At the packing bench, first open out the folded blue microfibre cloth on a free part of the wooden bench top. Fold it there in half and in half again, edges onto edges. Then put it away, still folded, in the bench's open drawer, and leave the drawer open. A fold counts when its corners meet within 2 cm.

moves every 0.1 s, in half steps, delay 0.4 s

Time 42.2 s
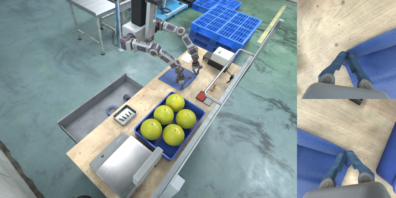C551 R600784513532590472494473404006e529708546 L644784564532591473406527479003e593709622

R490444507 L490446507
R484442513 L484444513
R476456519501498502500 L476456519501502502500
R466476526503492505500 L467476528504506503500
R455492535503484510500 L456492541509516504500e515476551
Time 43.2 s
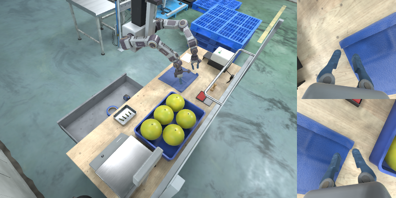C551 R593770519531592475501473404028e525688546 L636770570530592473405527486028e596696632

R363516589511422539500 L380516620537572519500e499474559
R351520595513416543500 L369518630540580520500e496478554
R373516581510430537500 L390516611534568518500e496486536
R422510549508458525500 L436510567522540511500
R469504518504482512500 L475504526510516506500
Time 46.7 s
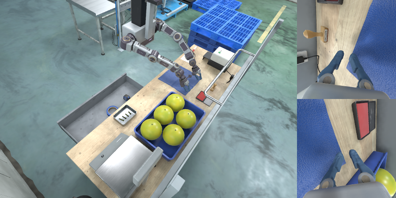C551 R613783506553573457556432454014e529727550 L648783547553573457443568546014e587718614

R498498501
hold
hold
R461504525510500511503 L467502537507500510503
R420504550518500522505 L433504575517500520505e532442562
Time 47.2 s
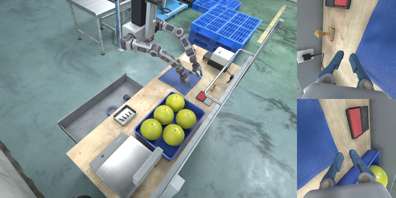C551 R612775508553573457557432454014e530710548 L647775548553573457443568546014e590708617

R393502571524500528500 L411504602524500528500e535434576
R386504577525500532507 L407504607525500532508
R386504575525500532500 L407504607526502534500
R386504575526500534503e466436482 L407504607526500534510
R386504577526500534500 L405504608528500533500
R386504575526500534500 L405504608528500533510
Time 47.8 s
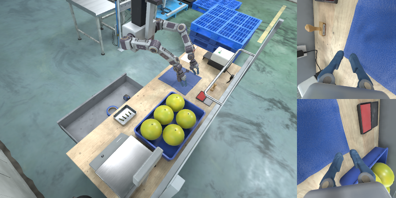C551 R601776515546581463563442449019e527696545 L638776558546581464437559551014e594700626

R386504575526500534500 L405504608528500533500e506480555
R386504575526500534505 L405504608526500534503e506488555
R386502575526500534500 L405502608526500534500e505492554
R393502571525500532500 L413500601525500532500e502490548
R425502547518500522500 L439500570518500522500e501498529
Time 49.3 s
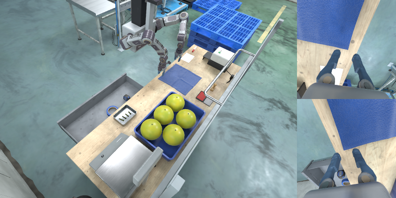C551 R550778549500600500578500437030e514675538 L596778605500600500422500562030e599689652

L499518498499500498500
R500506500
hold
R498502501500500500493 L498502501500500500492
R500502500 L500502500
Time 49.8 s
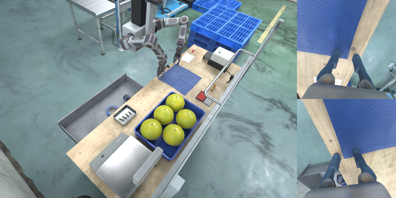C551 R550790549500600500578500437030e519683538 L595790605499600500423499563030e600695647

hold
hold
R498502501
hold
hold
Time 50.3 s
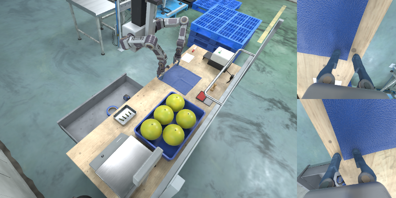C551 R550790549500600500578500437026e519684538 L595790605500600500423500563028e600696647

hold
R498502501500502500497
R498502501500502500509
R498502501500500500490
R498502501500500500505
hold
R498502501501500502507
hold
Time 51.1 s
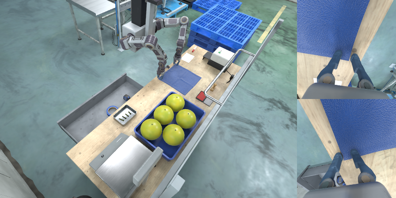C551 R550790549500600500577499436021e519684538 L596790605500600500423500563022e600696647

R502502499500500500496
R500502500
hold
hold
hold
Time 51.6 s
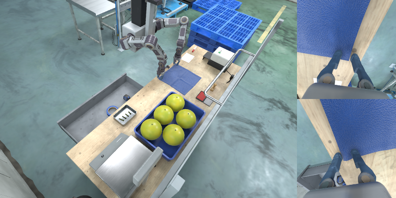C551 R550790549500600500577500437021e519684538 L595790605500600500423500563022e600696647

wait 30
R498502501500500500490 L498502501500500500490
R500502500500500500490 L500502500500500500490
R502502499501500502490 L502502499501500502490
R503502496 L504502498501500502491
R504502495500500500494 L503502496500500500494
R506502495500500500495 L504504495500500500494
R506502495 L506504495
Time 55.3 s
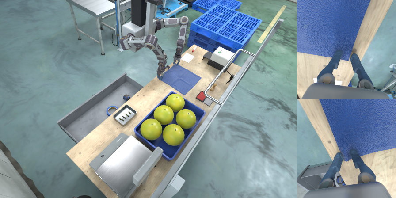C551 R550790549501600499577499437014e519684538 L595790605500600500423501563018e600696647

hold
hold
hold
hold
hold
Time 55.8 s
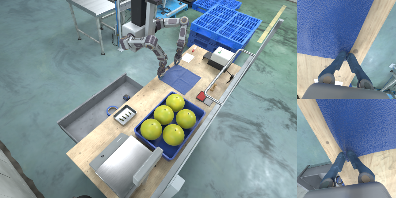C551 R551791548500600500577500437003e519685538 L596791604500600500423500563003e600696646

R510464493498500496500 L510466493499500498500
R519430484497500495500 L521430485497500495500
R534410474495500494500 L533410472494500492500e488454515
R542416467494500492500 L542414465493500490500
R553424459492500488500 L551424456492500488500
R560434451489500488500 L561434448489502488500
R567444443488500486500 L567446443488502486500
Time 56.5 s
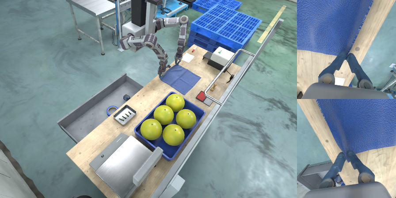C551 R552785547502600499577498437003e517681538 L598785603501600499423501563003e599692647

R573456440487502484500e507504505 L574458439487500484500
R576470438486502482500e514516502 L577472436486500482500
R579484435484502481500e523528501 L580484432486500482500
R580500436484500481500 L578498433485502481500
R578512437484500481500 L577510436484502481500
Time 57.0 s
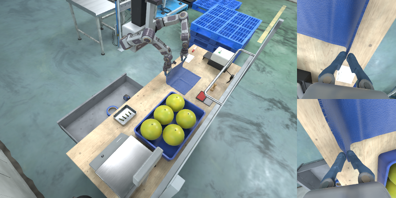C551 R564768537510599492577487437003e513673541 L610768593510599492424513563002e596685646

R573526440486500482500 L573526440485500483500
R566538445487502484500 L568540445487500484500
R559552454488500486500 L561554448488500486500
R551564460489500488500 L551564456488500486500
R540578468492500488500 L541578465490500489500
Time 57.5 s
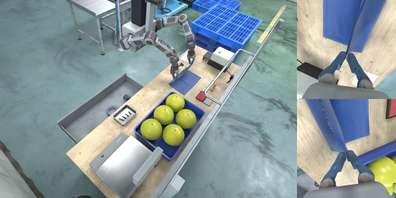C551 R582765523522596481573471439003e519680542 L628765578522596481427529562002e595687636

R530584475493500490500 L529582474493500490500
R518562486 L517562485
R509532495
L502510499
hold
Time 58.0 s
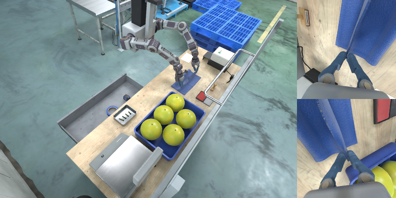C551 R595777512531591474570459441003e526698542 L641777567531591474430541559002e594700626

hold
hold
hold
hold
hold
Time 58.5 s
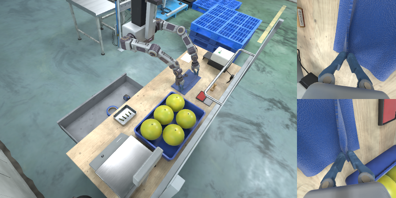C551 R597785510533590472569456442003e528706543 L643785565534590472431544558002e594707623

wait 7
R502504499 L504504498
R501508497 L505508497
R503510496 L504510495
R503506496500500500510 L503508496500500500511
R504502498 L503502496
R504496498500500500523 L504496498500500500524
R504492498 L504490498
R504488495499500498514 L506486495499500498515
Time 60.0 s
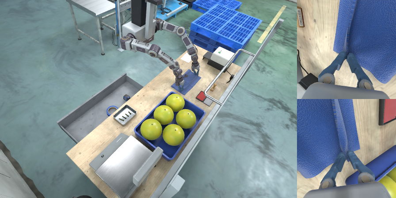C551 R598786510533590472569456442003e528707543 L644786564534590472431544558002e593708622

R514484488494500492500 L514484488494500492500
R524478481488500486500 L523480479488500486500
R522462482487500484500 L520464483488500486500e508488516
R514446488489500488500 L514448488490500489500
R502438495494502492500 L506456495490498494500
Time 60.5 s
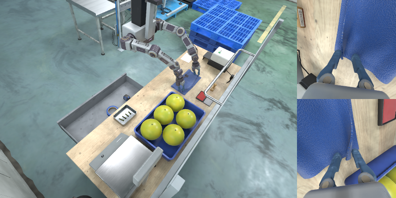C551 R598785509534590472569456442028e528708543 L645785564534590472431544558028e593708621

R495438498500504496500 L502476499490496498504
R484442499504508498500 L499492503490492503500
R475444499506510499500 L497496504489488506506
R466446500508514498500 L498498505488482506500
R456446498510516497500e464436478 L497498508485476510500
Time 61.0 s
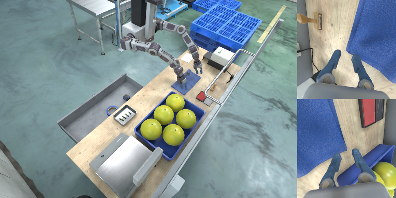C551 R602776506542584465564445446028e527702543 L649777561542584465435554554028e594705624

R447448498514520497500 L496498509482472514500
R438450498517524498500 L495498512481466516503
R429454498521528496500 L493500513479460520500
R421456500522530495500 L494500514478456523500
R411456501525534496500 L493500517475450526500
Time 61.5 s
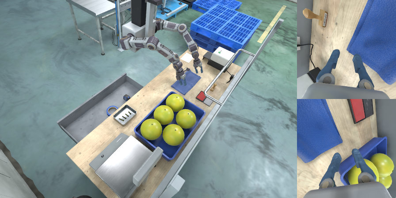C551 R596763506541584465557446438028e522687540 L648776562542582462428556541034e596704628

R402458501529536496500 L492498520473444530504
R393462501534540496500 L490500521471440535500e512514532
R384466501536542495500 L489500522468436539500e512516537
R375468502540546495500 L488500524466432542500e513520538
R367470503543548496500 L486500525465428545503
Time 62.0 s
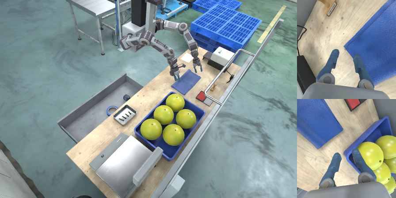C551 R580752506538587469540455420028e508673534 L647775565542582462412547505037e598704633

R358474504545550495500 L483500529464426548500
R361480504545548495500 L483500529466428547500
R403490505532534497500 L488500520476450533500
R453498504518516500500
L501500502496494505500
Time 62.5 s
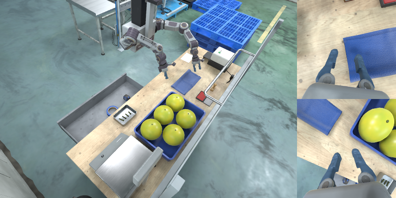C551 R553743506534592483507479403028e482664525 L644775570537584460415514450044e601707641

hold
R500500500
R500500500
L503500501 B500499500
L505500504 B500497500
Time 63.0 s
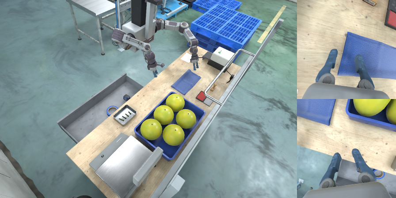C551 R534740507535594494485500401028e460666521 L642775574532585458437486424044e602710648

L508500507 B499495500
L510500511 B499493500
L513500516 B500491500
L514500518 B500490500
L517500520 B500489500
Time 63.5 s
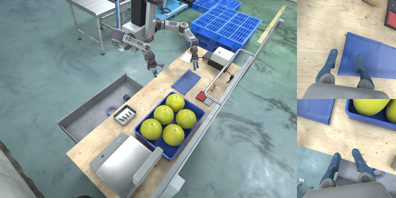C551 R534740506534594495485500401028e460666521 L642775574532585458436486424044e602710647

L519500524 B500487500
L522500525 B500486500
L523500527 B500485500
L522500529 B500485500
L522500529 B500484500
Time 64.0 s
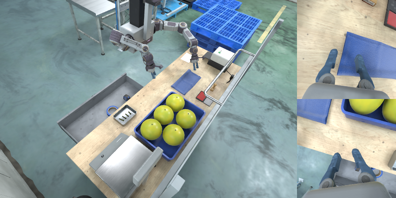C551 R530740502534594495485500401028e457666517 L641775574532585458436486424044e599710646

L525500530 B500484500
L525500530 B500484500
L524500528 B500485500
L523500527 B500486500
L522500525 B500487500
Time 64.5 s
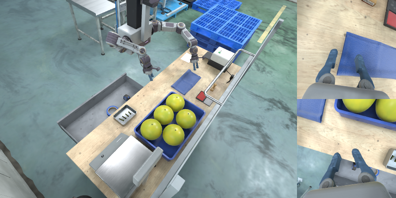C551 R525740496534594495485500401028e452666511 L641775573532585458436486424044e594709643

L519500524 B500488500
L515500521e501506511 B500489500
L515500519e500508509 B500490500
L513500516 B500492500
L511500512 B500494500
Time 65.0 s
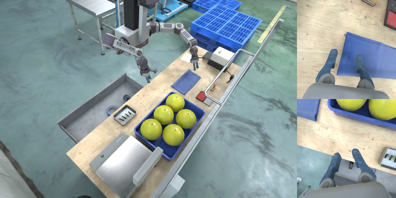C551 R520740489534594495485500401028e447666504 L641775573532585458436486424044e589709640

L506500508 B500496500
L505500504
hold
hold
hold
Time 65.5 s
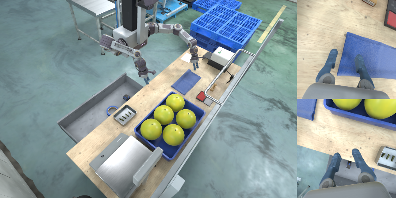C551 R517740486534594495485500401028e444666501 L642775574532585458436486424044e586710637

hold
L494524497
L489548492
L485562488
L485558488
L487546489
